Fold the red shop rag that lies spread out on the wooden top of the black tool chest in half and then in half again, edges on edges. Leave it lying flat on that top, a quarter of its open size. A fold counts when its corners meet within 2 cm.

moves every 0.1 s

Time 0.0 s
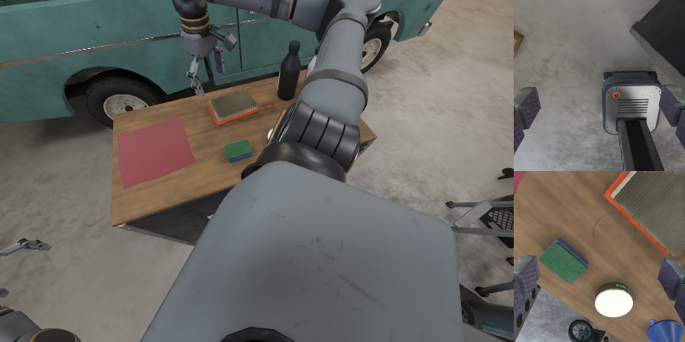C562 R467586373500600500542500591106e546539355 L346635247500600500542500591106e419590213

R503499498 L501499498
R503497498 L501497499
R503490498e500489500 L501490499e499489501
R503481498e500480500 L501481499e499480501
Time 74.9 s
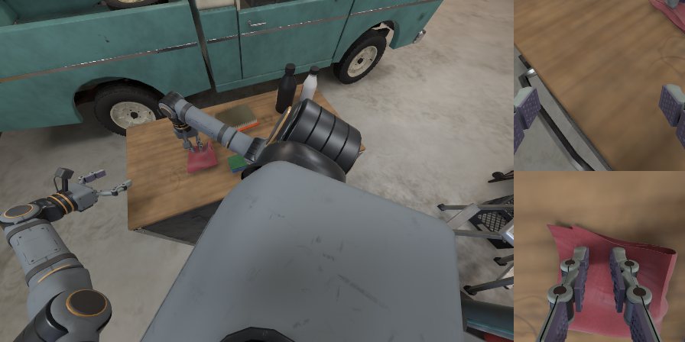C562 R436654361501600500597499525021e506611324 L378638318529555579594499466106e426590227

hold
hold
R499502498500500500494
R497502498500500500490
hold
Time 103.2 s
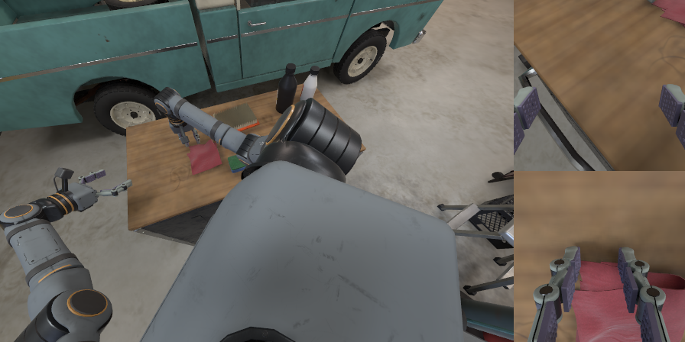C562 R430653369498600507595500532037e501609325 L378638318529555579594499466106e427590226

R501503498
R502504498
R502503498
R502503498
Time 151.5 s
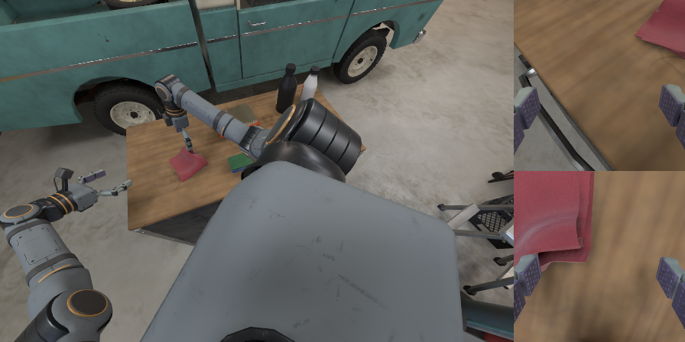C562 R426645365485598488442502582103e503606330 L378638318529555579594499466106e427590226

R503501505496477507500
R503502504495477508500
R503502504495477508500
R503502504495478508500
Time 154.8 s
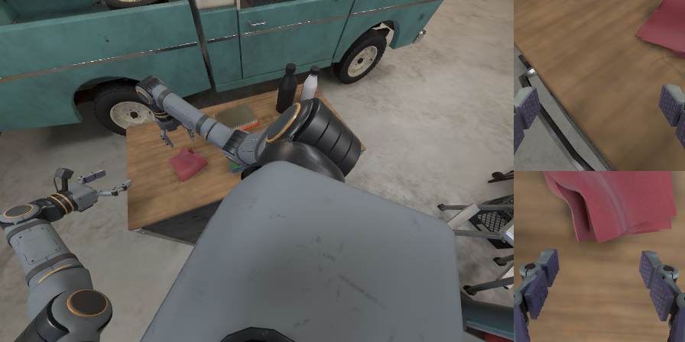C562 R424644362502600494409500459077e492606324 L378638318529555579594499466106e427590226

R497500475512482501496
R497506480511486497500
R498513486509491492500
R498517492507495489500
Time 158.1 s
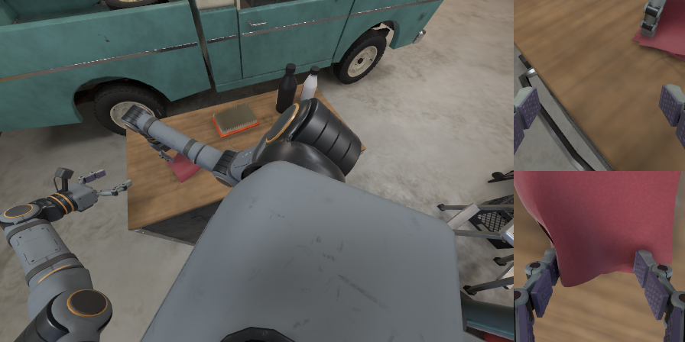C562 R419653352511599510420515442071e485609310 L378638318529555579594499466106e427590226

hold
hold
hold
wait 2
R499501498499501502503
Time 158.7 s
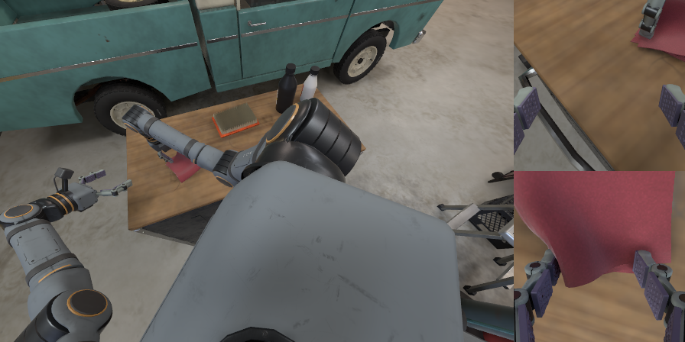C562 R418654352510599510420513442071e485609310 L378638318529555579594499466106e427590226

R497502497497501503507
R496503496496501505500
R495503496496501505500
R497502497497501504500
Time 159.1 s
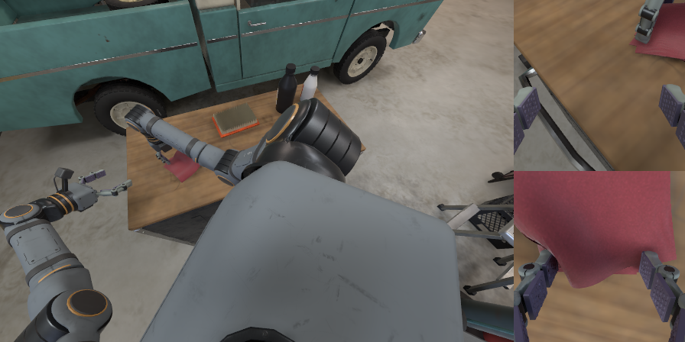C562 R417655351505600506419507442078e486610311 L378638318529555579594499466106e427590226

hold
hold
hold
hold
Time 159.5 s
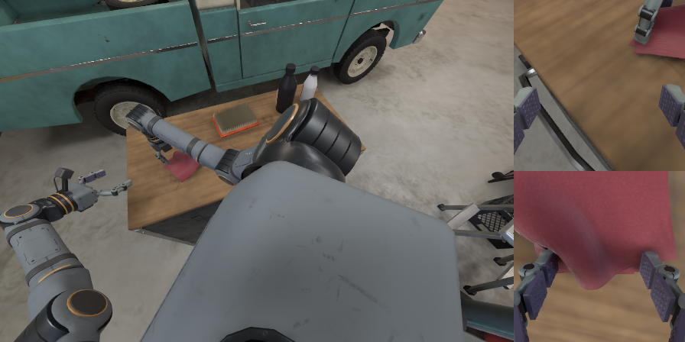C562 R416655351504600504418506442078e486610311 L378638318529555579594499466106e427590226

R501498499498499504500
R502496500496499507493
R503495500495499507500
R504495501496499505490
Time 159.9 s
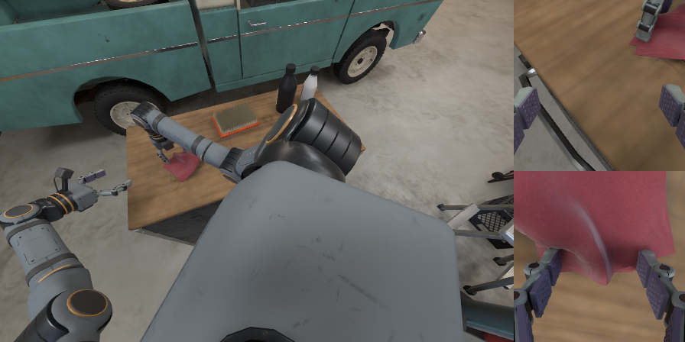C562 R417654351498600501419499442070e489610313 L378638318529555579594499466106e427590226

R505497501498499503493
R505498501499498502491
R505498501
R505498501499498501493
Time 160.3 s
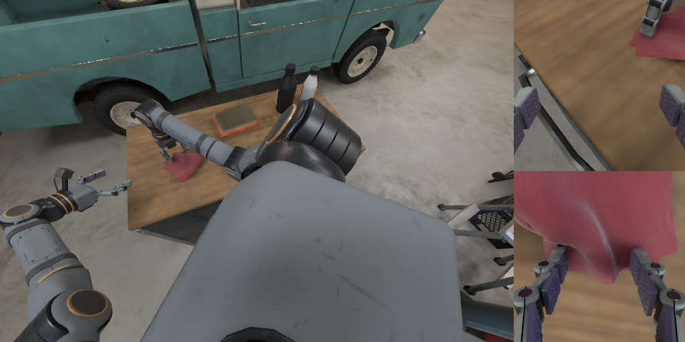C562 R418653352496600500420496440058e492611315 L378638318529555579594499466106e427590226

R505498502499498500500
R505498501500497500500
R503500500502498497500
R502501499504499495500
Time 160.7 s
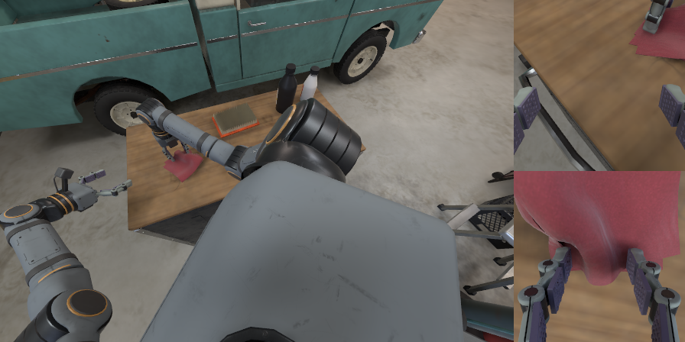C562 R419653353497600500421498438053e493611315 L378638318529555579594499466106e427590226

R500502498505500493500
R500502498505500494500
R500501498504500496500
hold
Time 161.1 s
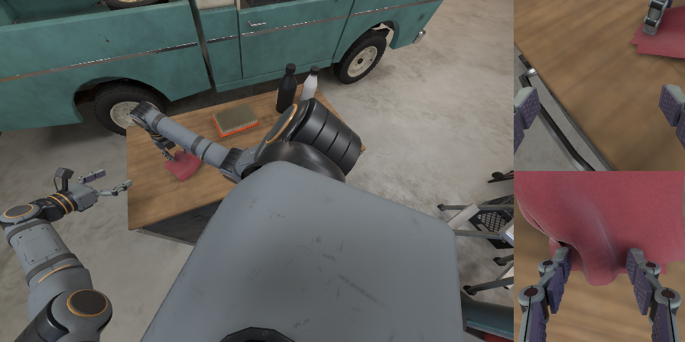C562 R419653353503600505421505438054e489611313 L378638318529555579594499466106e427590227

hold
hold
R501501499500500499497
R501501499500500499509
R501501499500500499490
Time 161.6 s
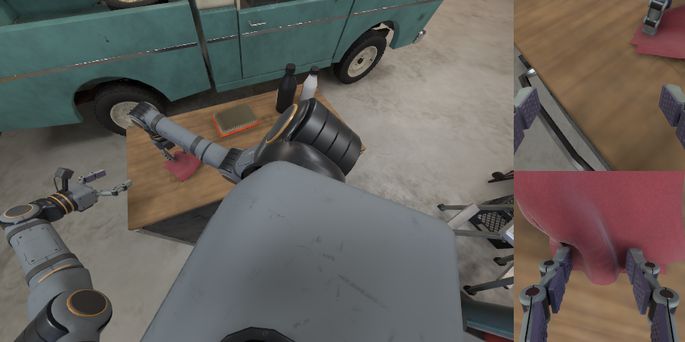C562 R419653353504600505422506438051e488610313 L378638318529555579594499466106e427590227

R501501499501500500505
hold
hold
R502501499500500500490
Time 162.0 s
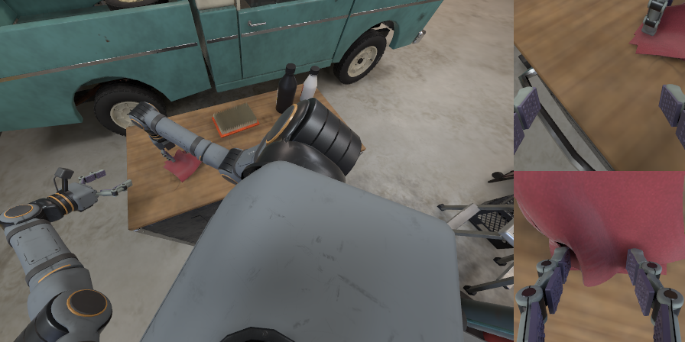C562 R419653353503600506422506438056e489611312 L378638318529555579594499466106e427590227

R501501499500500500497
hold
hold
hold
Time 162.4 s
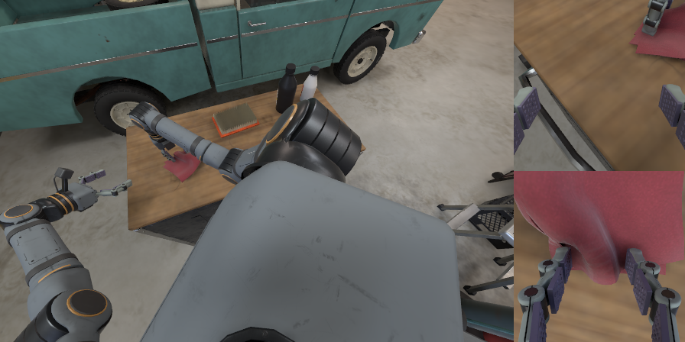C562 R419653353503600505422506438053e489611313 L378638318529555579594499466106e427590227

hold
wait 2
R503501500500501500504
R504502500499501500508
R504502501499502501500
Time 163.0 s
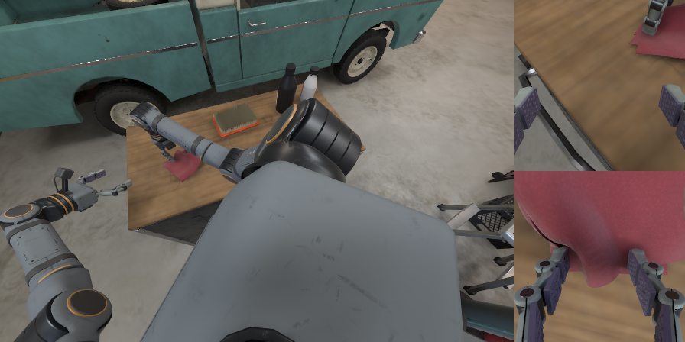C562 R419654353503600505421505439061e489611313 L378638318529555579594499466106e427590227

R504502501
R503501500499501501500
R503501500
hold
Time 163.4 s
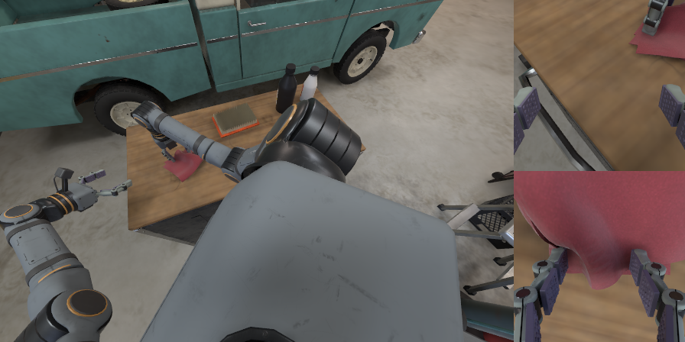C562 R420654353502600503421503439062e490611314 L378638318529555579594499466106e427590227

hold
hold
R503501500500501501503
R503502501500501501507
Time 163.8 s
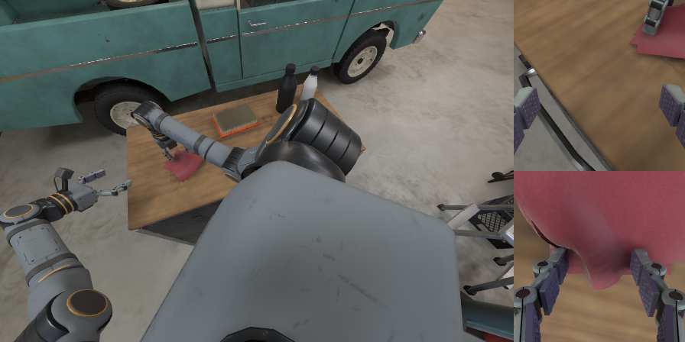C562 R420654353501600503420503440062e491611314 L378638318529555579594499466106e427590227

R504503501499501502500
R504503501499501502500
hold
R503501500
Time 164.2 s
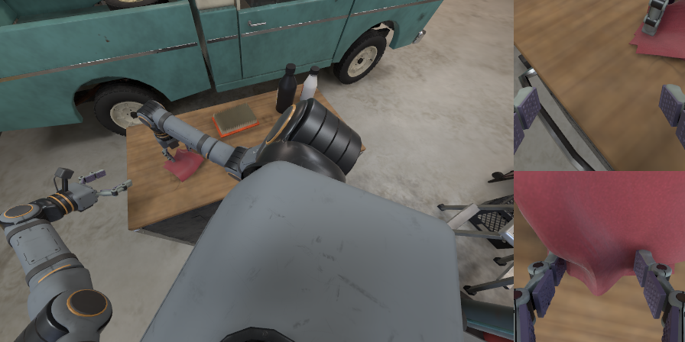C562 R421655354499600502420500440069e493611315 L378638318529555579594499466106e427590226

hold
hold
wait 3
R502502500500501500504
R503502500499501500507
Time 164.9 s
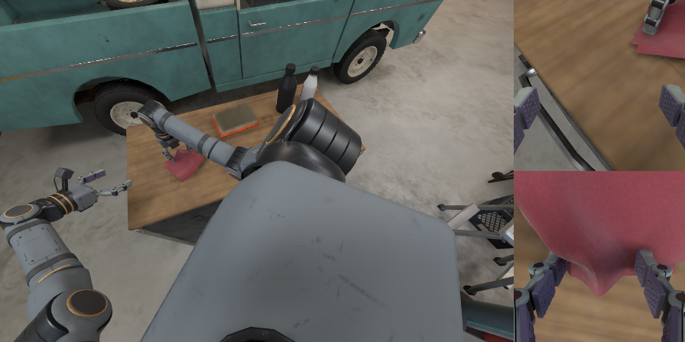C562 R421655354499600502420500441069e493611315 L378638318529555579594499466106e427590227

R504503501
R504503501499501501510
R504502501
R504502501500501501500
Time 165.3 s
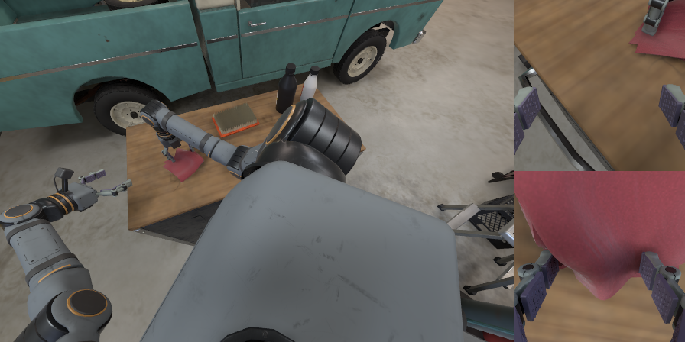C562 R422655354498600501419499442080e495612316 L378638318529555579594499466106e427590226

hold
hold
hold
hold
hold
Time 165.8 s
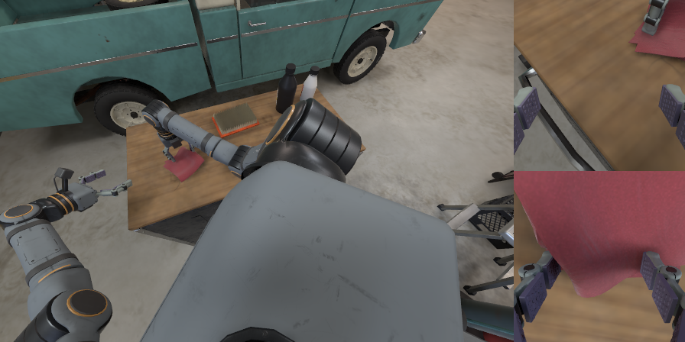C562 R422656355497600500419498442080e495612316 L378638318529555579594499466106e427590227

hold
R501501499499500501503
hold
R500502498500501501506
R499502498
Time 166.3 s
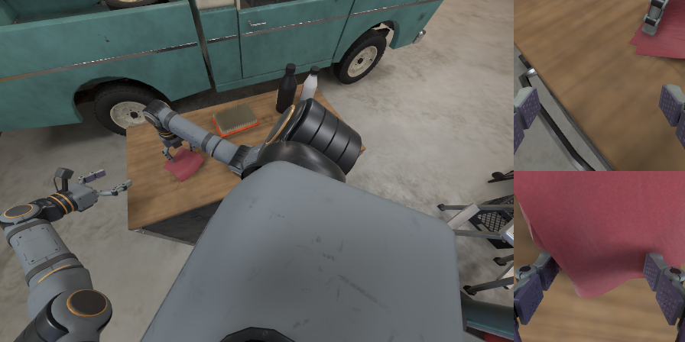C562 R422656354496600500419497442087e496612316 L378638318529555579594499466106e427590226

R499502497500501500503
R498502497
R498501497500501500504
R498502497
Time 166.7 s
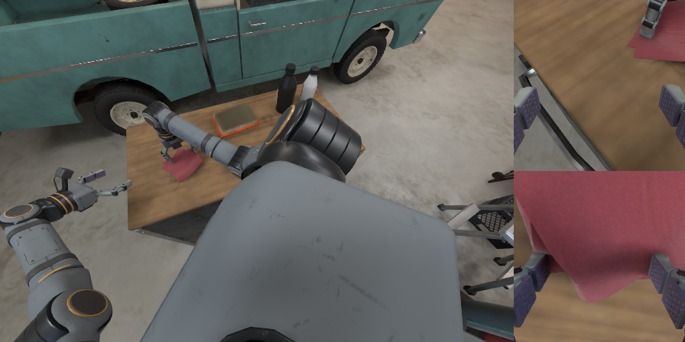C562 R421657354497600500418497443095e495612316 L378638318529555579594499466106e427590226

hold
R499501498
hold
R499501498500500500500
